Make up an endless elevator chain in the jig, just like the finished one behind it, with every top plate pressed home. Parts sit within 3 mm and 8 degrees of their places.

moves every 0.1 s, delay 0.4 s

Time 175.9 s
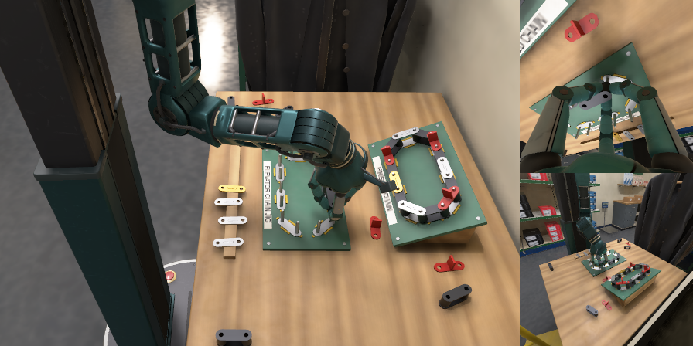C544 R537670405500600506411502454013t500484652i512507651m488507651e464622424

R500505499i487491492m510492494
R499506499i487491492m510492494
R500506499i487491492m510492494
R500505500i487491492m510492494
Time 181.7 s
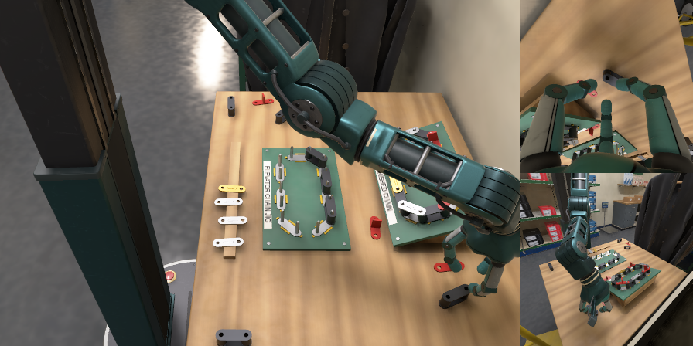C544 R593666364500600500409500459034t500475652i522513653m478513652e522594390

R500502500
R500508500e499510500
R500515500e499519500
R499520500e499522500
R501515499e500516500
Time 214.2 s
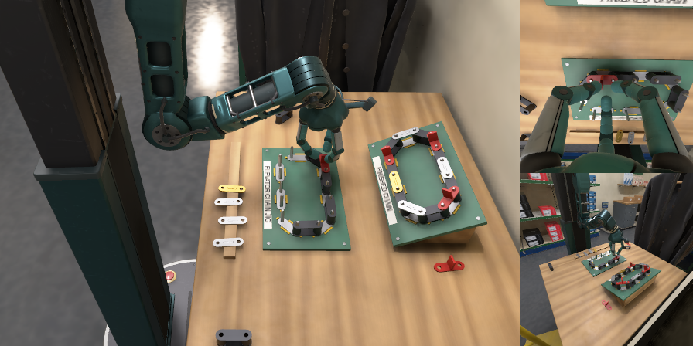C544 R536663438511599501451506413018t500482652i515509653m485508652e459629423

R512500456501506502500
R513501457501506502500
R516501459501506502500
R519501460501506503500
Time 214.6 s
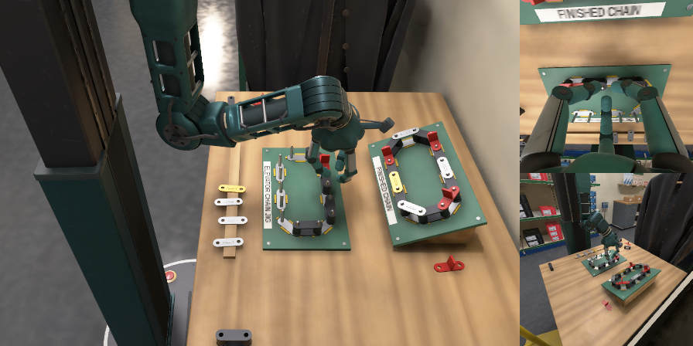C544 R540663421508600502446506416018t500482652i515509653m485508652e467630423

R523502462501506503500
R526503465501506502500
R529503467502507502500
R532503469502507502500
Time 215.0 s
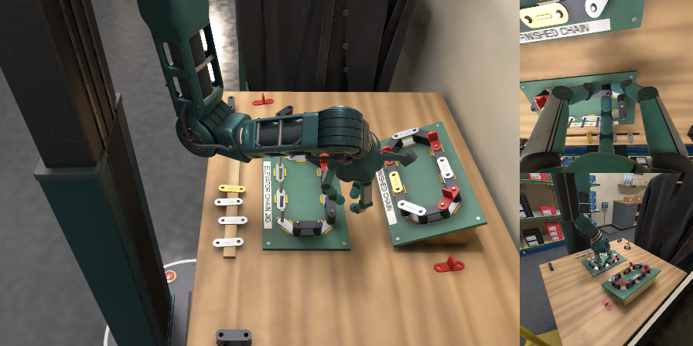C544 R546663402506600505439507421018t500482652i515509653m485508652e478629417

R534504472501506502500
R536504475501506502500
R538504479501505501500
R541504483501505501500
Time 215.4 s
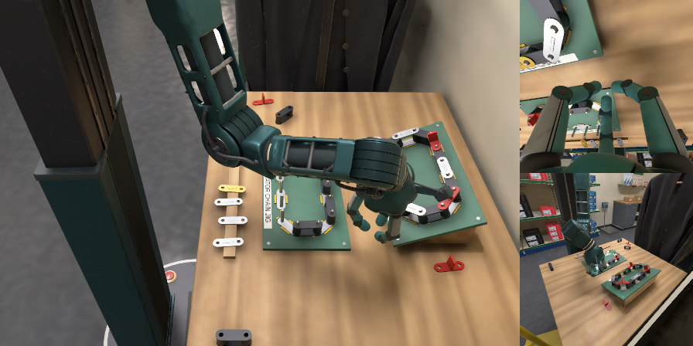C544 R556664386502600508431507428018t500482652i515509653m485508652e491625406

R541505491501505501500
R539505499501504500500
R532504506500503500500
R524503511500502500500
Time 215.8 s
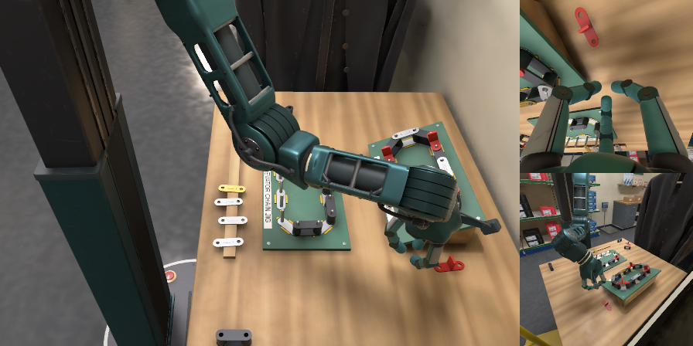C544 R571666375499599510425506434018t500482652i515509653m485508652e505616396

R515505512
R508507510
R503508505
R501509502
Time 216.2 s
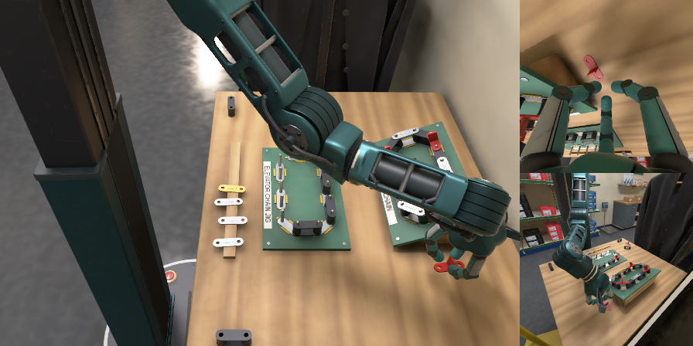C544 R587668373498599512421506439018t500482652i515509653m485508652e519604390

R500508500500501500500
R499506501
hold
hold
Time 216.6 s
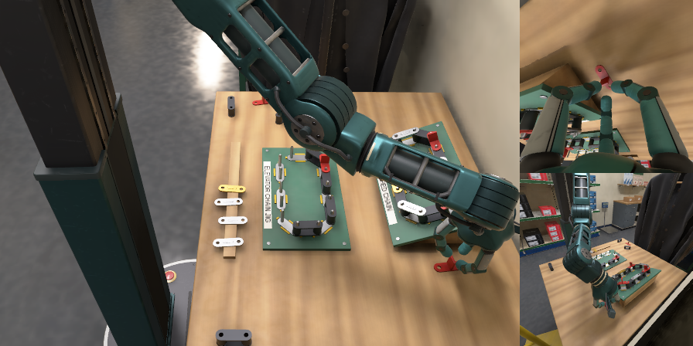C544 R592671377498599512421506439018t500482652i515509653m485508652e523601391

hold
hold
hold
hold
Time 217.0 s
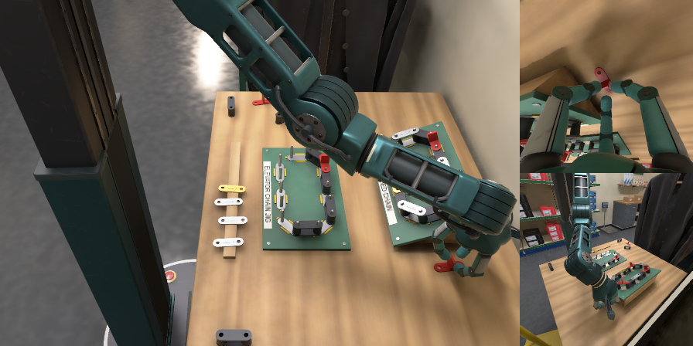C544 R592674377498599512420506440018t500482652i515509653m485508652e523601391

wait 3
R501501500
R501503500500499499500
R501505500
R500507499500500500500
R501507499
R500507500
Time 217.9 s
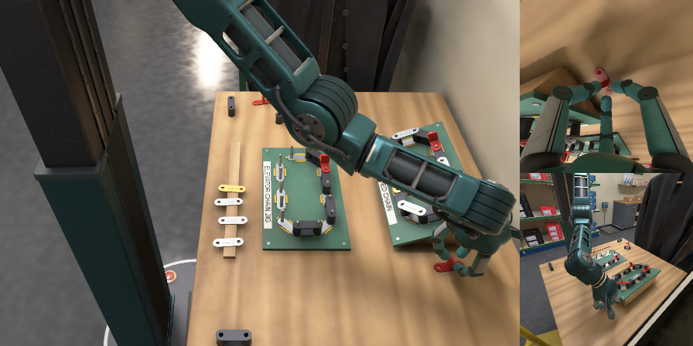C544 R592674377498599512420506440018t500482652i515509653m485508652e523600391

R500505501
R500504501
hold
hold
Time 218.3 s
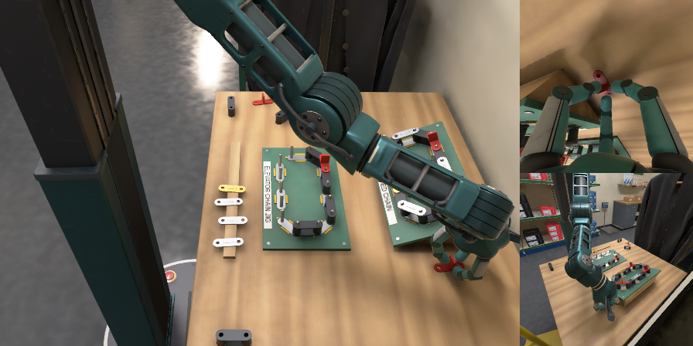C544 R592676377498599512421506440018t500482652i515509653m485508652e525598390

hold
Rt500505500i495497500m504497500
hold
Rt500505500i495497500m505497500
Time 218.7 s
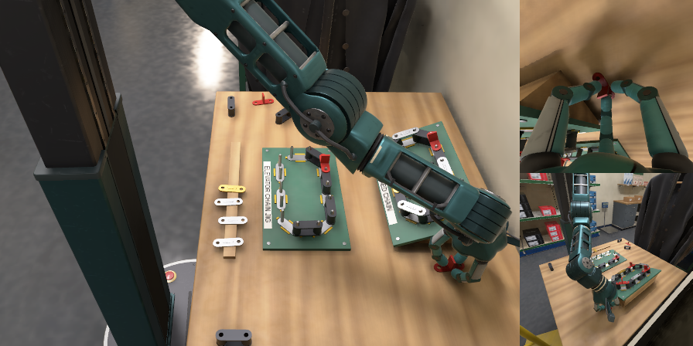C544 R592678377499599512421506440018t500482652i515509653m485508652e526597390

Rt500505500i495497500m505497500
Rt500505500i495497500m505497500
Rt500503500m505497500
R500500500t500503498i495497497m504498497
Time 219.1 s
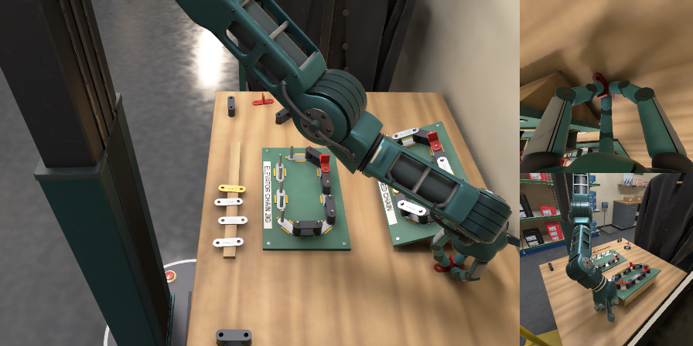C544 R592678377499599512421506440010t500487653i511507653m489507653e526597390

Rt500507495i490494493m509495493
Rt500511494i486492490m514492490
Rt500511494
hold
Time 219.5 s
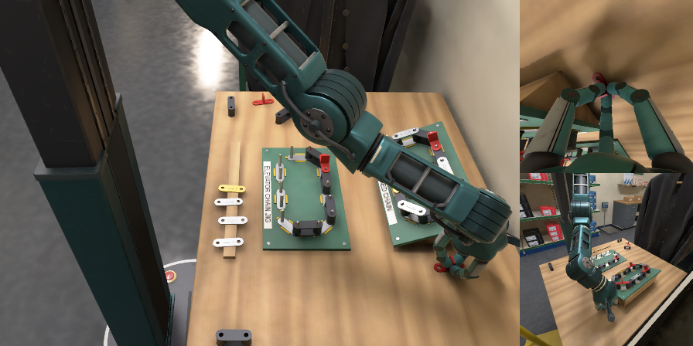C544 R592678377499599512421506440004t500489653i509505654m492505654e526597390

hold
R500498500
R500496499
R499494498
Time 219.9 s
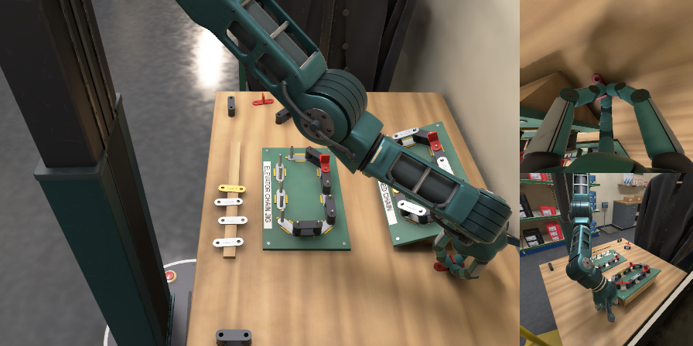C544 R592678377499599512421506440001t500491652i507504652m492504652e526597390

R499492496
R499492495
R499492495
R499494496
R499497497
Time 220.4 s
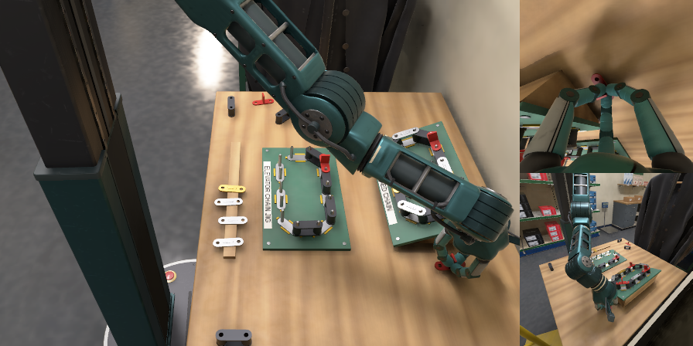C544 R592677376499599512421506440001t500491652i507504652m492504652e525598390

hold
hold
hold
R500497500
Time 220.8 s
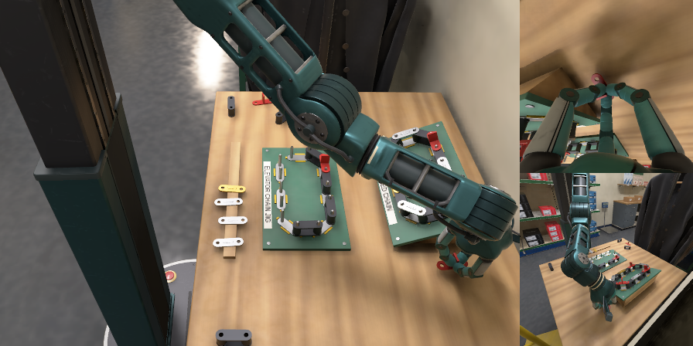C544 R592674375499599512421506440001t500491652i507504652m492504652e524599389

R500491500e500492500
R500484500e500483500
R500481500m513491492e501478500
R500485500m513491492e500483500
R500492500m513491492
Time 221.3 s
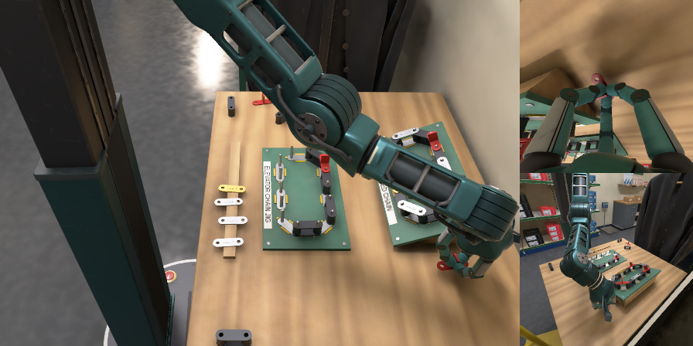C544 R592673374499599512421506440001t500491652i507504652m492504652e524599389

Ri488493493m513491492
Rm513491492
Rm513491491
Ri488493492m513491491
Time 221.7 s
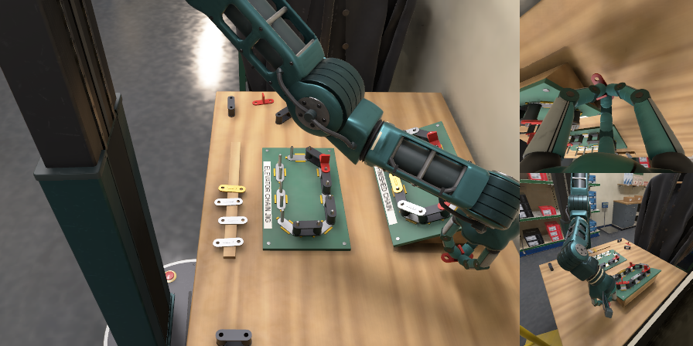C544 R592666374499599512421506440001t500491652i507504652m493504652e524592389

Rm513491491
Rm512491491 B494500500
Rm512491491 B482500500
Rm512491492 B467500500
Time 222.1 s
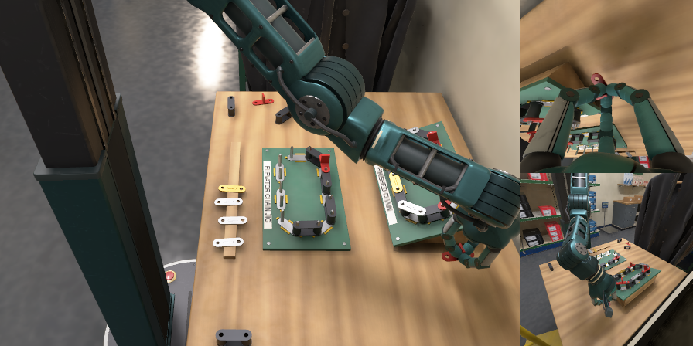C544 R592666374498599512421506440001t500491652i507504652m493504652e524592389

Rm512490492 B455500500
Rm512490492 B446500500
Rm512490492 B440500500
Rm512490491 B438500500
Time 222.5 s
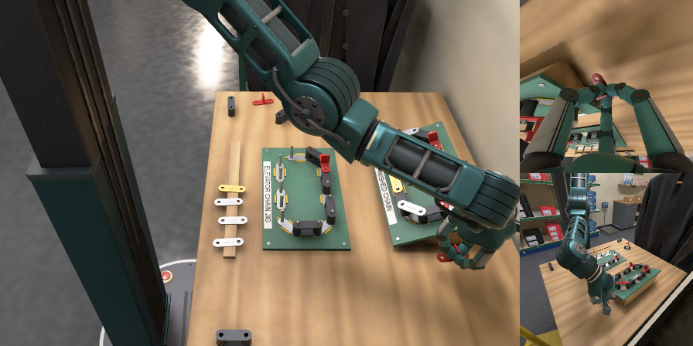C544 R588666374498599512421506440001t500491652i507504652m493504652e521592389

Rm512490491 B439500500
Ri489493493m512490491 B444500500
Ri489493493m512490492 B452500500
Ri489493493m512490492 B463500500
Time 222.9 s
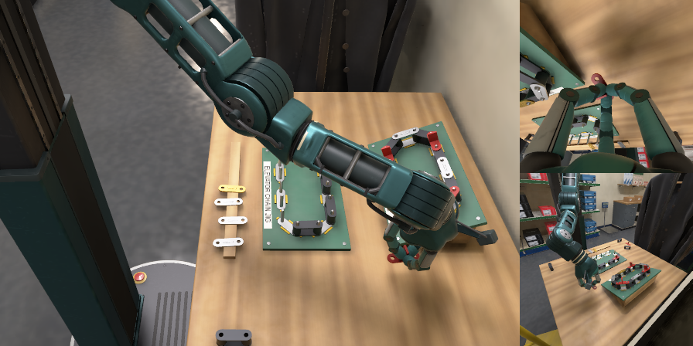C544 R563665373499599512421506440001t500491652i507504652m493504652e499592388

Ri489493493m512490492 B476500500
Ri489493493m512490491
Ri489493493m512490491
Ri489493493m512490491
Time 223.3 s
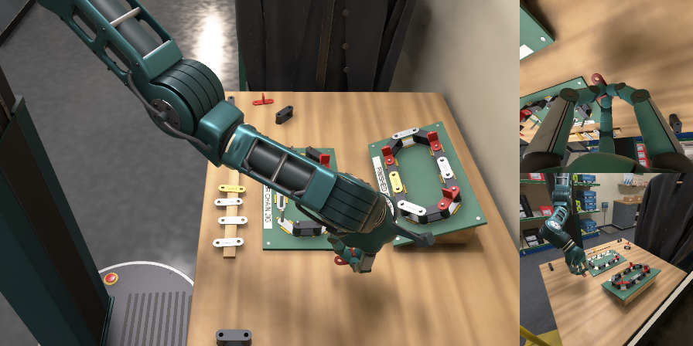C544 R540665372499599512421507440001t500491652i507504652m493504652e475592387

Ri489493493m512490492
Ri489493493m512490492
Rt499510495i489493493m512490492
Rt499510495i489493493m512489491
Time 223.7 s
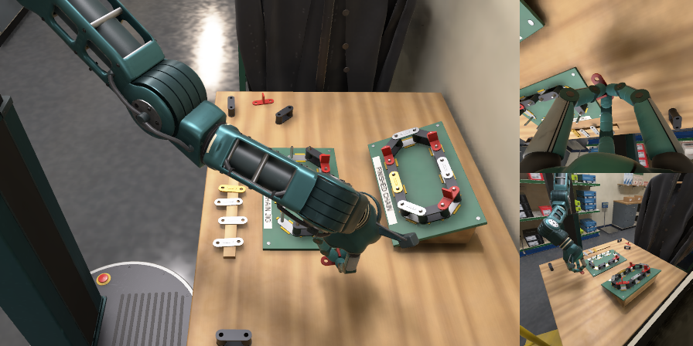C544 R536666371499599512421506440001t500491652i507504652m493504652e468592386

Rt499510495i489493493m512489491
Ri489493493m512489491
Ri489493493m512489491
Ri489493493m512489491
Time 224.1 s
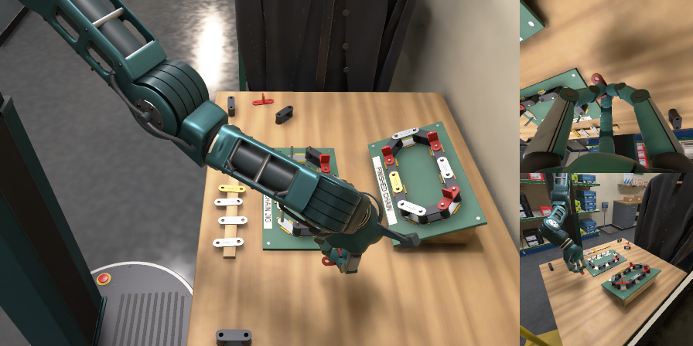C544 R536665371499599512421506440001t500491652i507504652m493504652e469592386

R498497503500499500500t499511494i489493493m512489491
R498496506500498500500t499511494i489493493m512489491
R499498511500496500500t499511494i489493493m512489491
R500499515500493500500t499511494i489493493m512489491
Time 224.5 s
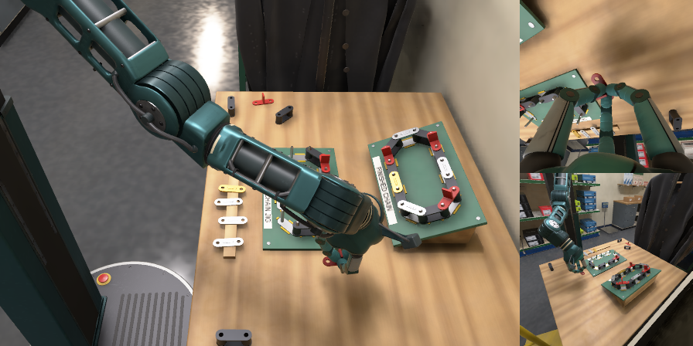C544 R537666372498599512421506440001t500491652i507504652m493504652e469592386

R500499518500490500500t499511494i489493493m512489491
R499498520500488499500t499511494i490493493m512489491
R498498521500486499500t499511494i490493493m512489491
R497499522499485499500m512489491
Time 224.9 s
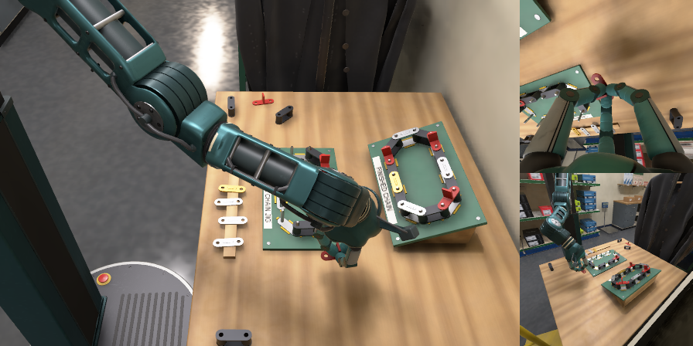C544 R536665375498599512423506436000t500491652i507504652m493504652e468593388

R498500522499484500500i490493494m512489491
R498501522500484500500i490493494m512489491
R499500520500486500500i490493494m512489491
R498501519500488500500t499508496i494496497m509491494
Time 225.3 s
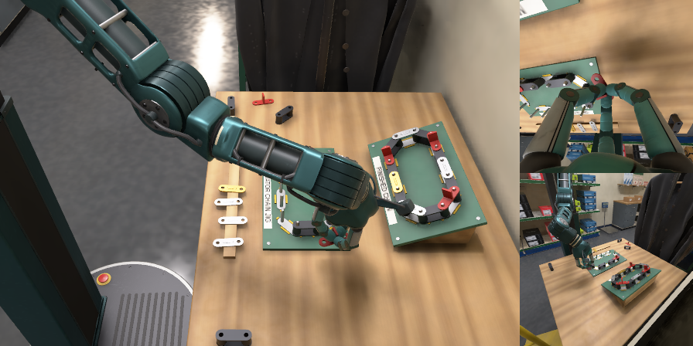C544 R536664383497599511437507423001t500491652i507504652m493504652e468595392

R498501518500490500500t499508496m509491494
R498501516500492499500t499508496i494496496m509491493
R499502512500495499500t499508496i494495496m509491493
R500502509500497500500t499508496m509491493
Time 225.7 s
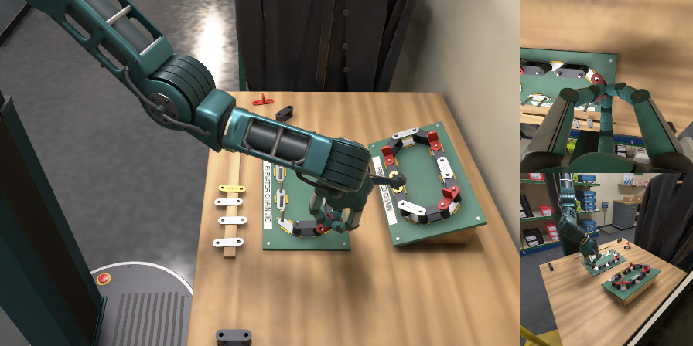C544 R535664392495599509455506411001t500491652i507504652m493504652e470595396

R500502505t499508496m509491494
R500502502t499508496m509491494
Rt499508496m509491494
R500500501t499508496i494496496m509491493
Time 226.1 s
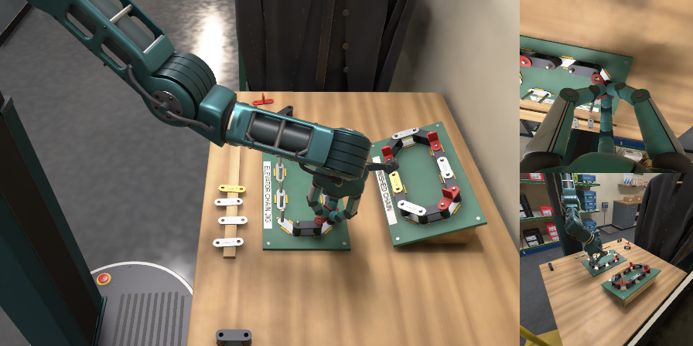C544 R535665398495600508465506407001t500490652i507504652m493504652e470596399

Rt499508496i494496496m509491493
Rt499508496i494496497m509491494
Rt499508496i494496497m509491494
Rt499508496i494496497m509491494
Rt499508496i494496496m509491493
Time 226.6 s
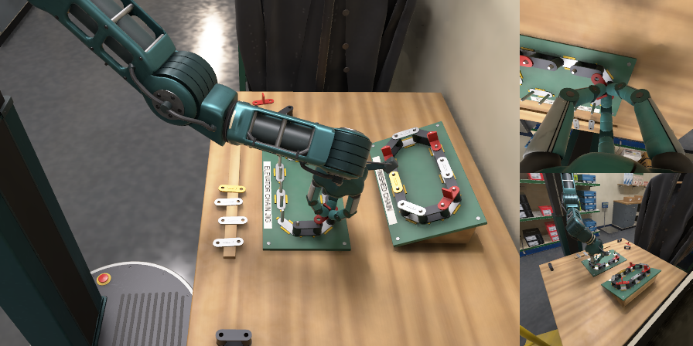C544 R535666399495600508466506406001t500490652i507504652m492504652e471596400

Rt499508496i494496496m509491493
Rt499508496i494496496m509491493
Rt499508496i494496497m509491494
Rt499508496i494496497m509491494
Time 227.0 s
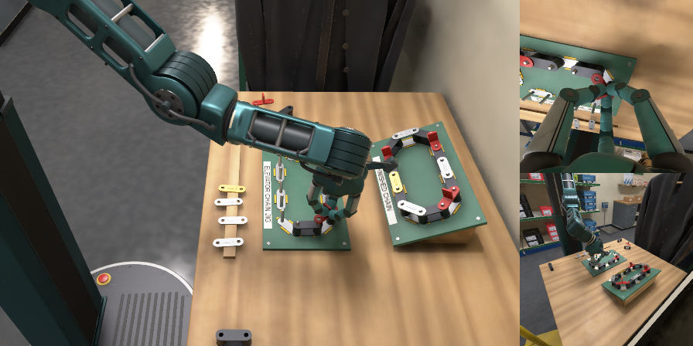C544 R535666400495600508466506406001t500490652i507504653m492504652e471596400

Rt499508496i494496497m509491494
Rt499508496i494496497m509491494
R500500500499499500500t499508496i494496497m509491494
R501501500499498500500i494496496m509490493
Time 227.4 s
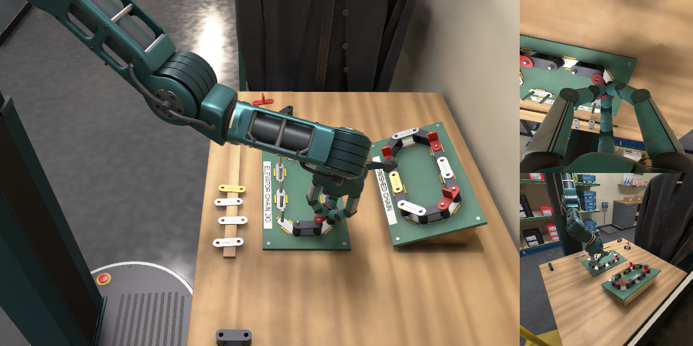C544 R535666400495600508465506406001t500490652i507504652m493504652e471596400

R501501501499498500500t499508496i494496496m509490493
R500502501i494496496m509490493
R499503500500499500500t499508496i495496497m509490494
Rt499508496i495496497m509490494
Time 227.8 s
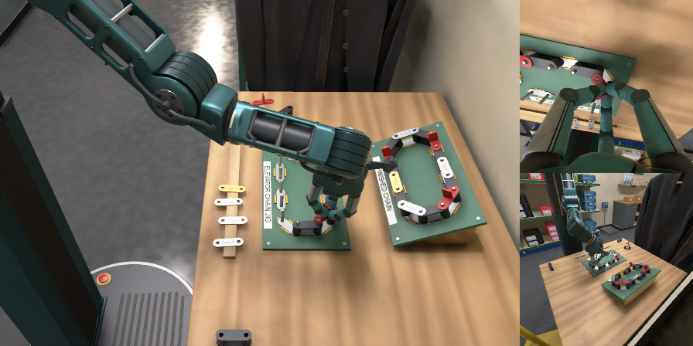C544 R535666400495600507466505406001t500490652i507504653m492504652e471596400

R500502500t499508496i495496497m509490494
R500503500t499508496i495496497m509490493
Rt499508496i495496497m509490493
Rt499509496i495496497m509490493
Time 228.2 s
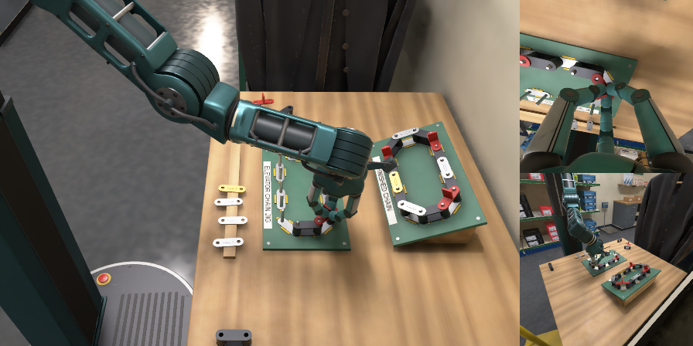C544 R535667400495600507468505405001t500490652i507504652m493504652e471595400

Rt499509496i495496497m509490493
Rt499509496i495496497m509490493
Rt499509495i495496497m509490493
Rt499509495i495496497m509490493
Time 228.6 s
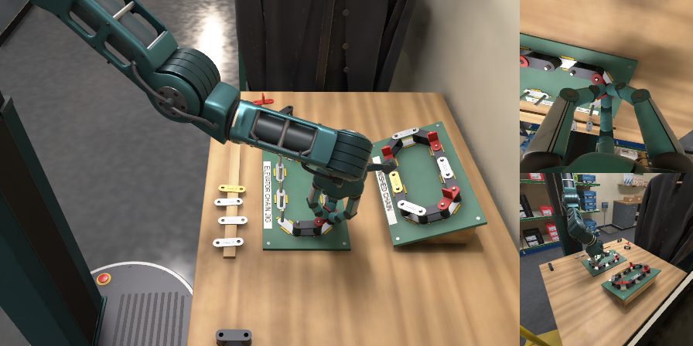C544 R535668400495600507468505405001t500490652i507504652m493504652e472595400

Rt499509495i495496497m509490493
R500500500499501499500t499508496i495496497m509490493
Rt499508496i495496497m509490493
R499502501499501500500t499508496i495496497m509490493
R500502500t499508495i495496497m509490493
R500502500t499508495i495496497m509490493
R500502500t499509495i495496497m509490493
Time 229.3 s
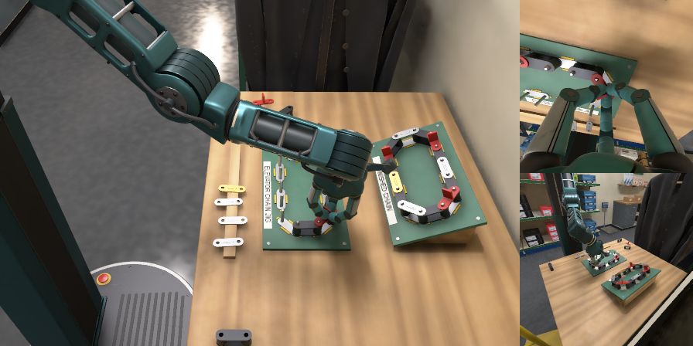C544 R535668400495600506468504405001t500491652i507504652m493504652e471595400

R500502500t499509496i495496497m509491493
Rt499509496i495496497m508491493
R500502500t499509496i495496497m508491493
R500503500t499509496i495496497m509491494
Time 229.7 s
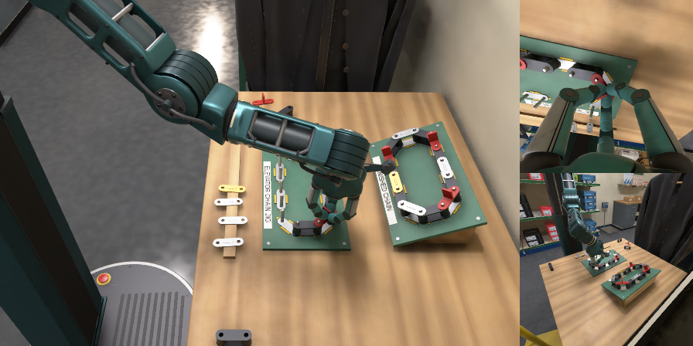C544 R535669400495600506467504406001t500490652i507504652m493504652e471596400

Rt499509495i494495496m509490493
Ri493494495m511489492
Rt499511494i491493494m512488491
Rt499511494i491493494m513488491
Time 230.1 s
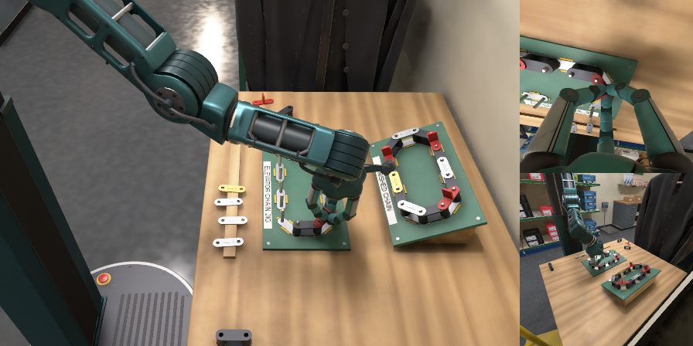C544 R535669400495600506467504406001t500491652i507504652m492504652e471595400

Rt499511495i491493495m512488491
Rt499510494i491493494m512488491
Rt499510494i491493494m512488491
Rt499510494i491493494m512488491
Rt499511494i491493494m512488491
R500500500t499511495i492494495m512488491
R499499500t499510495i492494495m512488491
R499498500t499509495i494495496m510489492
R500497500t499508496i496496498m509491494
Rt499509496i496496498m509491494
Rt499509495i495495497m509490493
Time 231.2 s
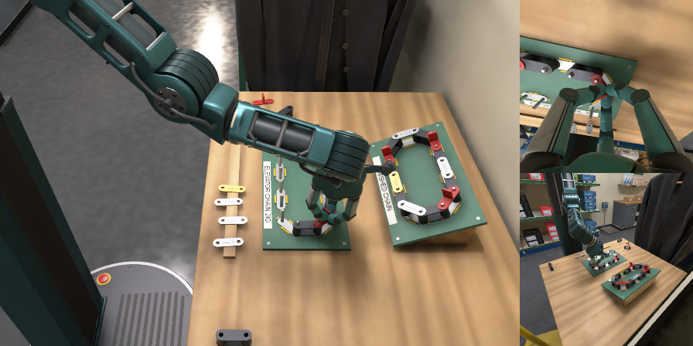C544 R535669400495600506467504406000t500491652i507504652m493504652e471595400

Rt499510495i493494496m511489492
Rt499511494i491493494m512488491
Rt499511494i491493494m513488490
Rt499511493i491493494m512488490
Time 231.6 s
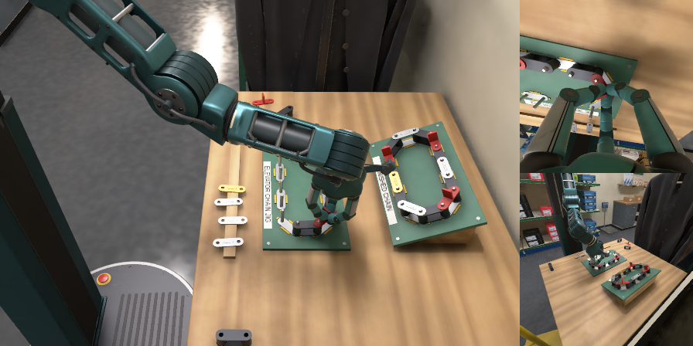C544 R535669400495600506467504406001t500491652i507504653m492504652e471596400

Rt499511493i492493494m512488490
Rt499511494i492493494m512488490
Rt499511495i492494495m512488491
Rt499511495i492494495m512488491
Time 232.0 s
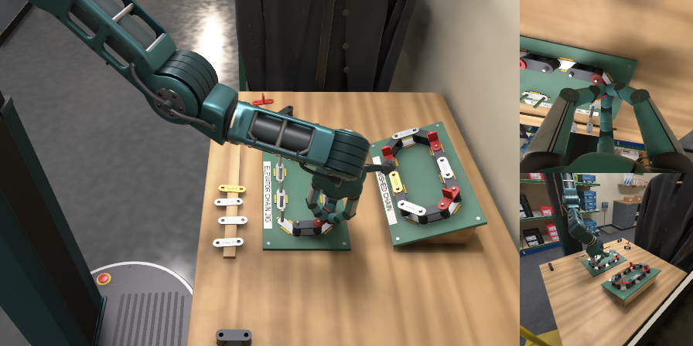C544 R535669400495600506467504406000t500491652i507504652m493504652e471596400

Rt499512494i492494495m512488491
R500500500t499511494i492494495m512488491
R500501500t499511494i492494495m512488491
R500501500t499510494i494495496m510489492
R500501500t499508496i496496498m509491494
Rt499509495i495495496m510490492
Rt499509495i496496497m509490493
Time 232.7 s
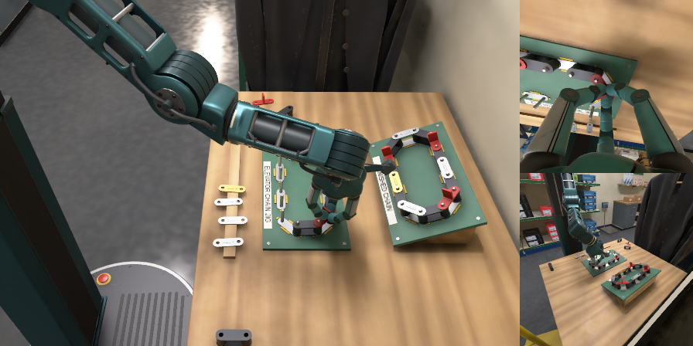C544 R535669400495600506467504406000t500491652i507504652m493504652e471596400

Rt499507497i497497498m507493495
Rt500502499i499499500m502498499
Rt500499500i501500500m499500500
Rt500499500i501501500
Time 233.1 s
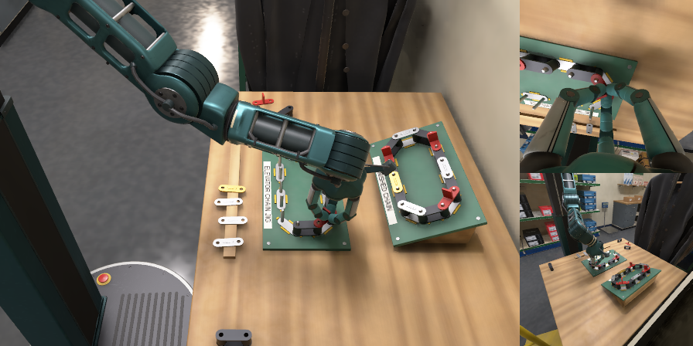C544 R535669400495600506467504406001t500491652i507504652m492504652e471596400

Rt500498500i502501500m499501500
Rt500498500i502501500m498501500
Rt500496500i503502500m497502500
Rt500498500
Ri503502500m498501500
hold
Rt500499500m499501500
hold
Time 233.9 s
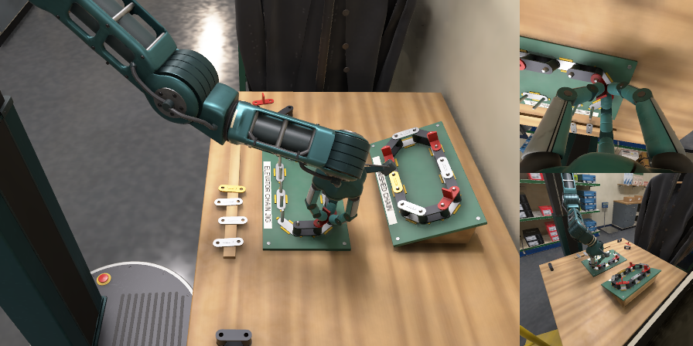C544 R535669400495600506467504406008t500487652i510506653m489506652e471596400

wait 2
R500497500
R500494499
R500491499
R500489500
R500490501
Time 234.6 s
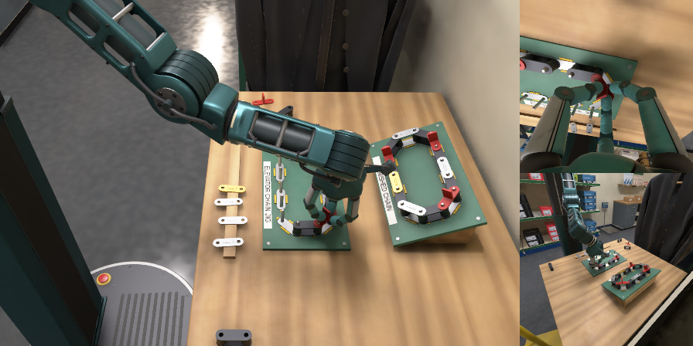C544 R535669400495600506467504406014t500485652i513507653m487508653e471596400

R500493501
R499496500
hold
hold
